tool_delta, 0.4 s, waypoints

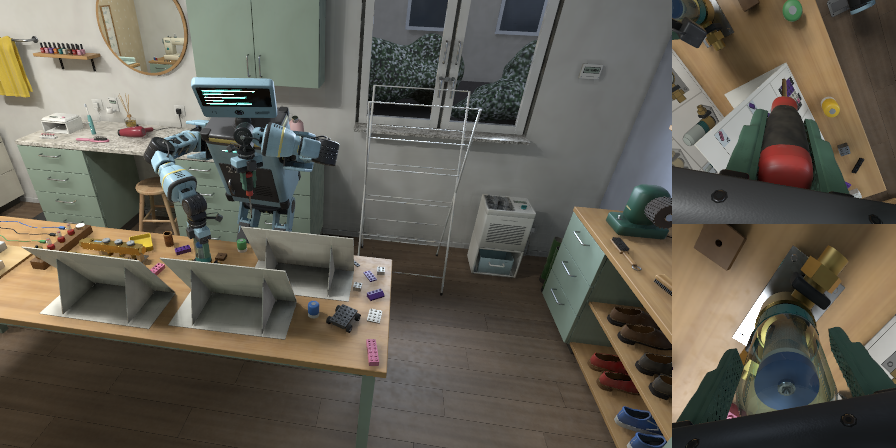R -511 948 1338, 0 100 0, 65 0 -76, 74. L -319 695 1428, 0 100 0, 75 0 66, 29. Base. Camera 1057, 2 52 86, 100 -3 0

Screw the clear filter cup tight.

R500500500499500403500 L500500500500500500471 B500500500
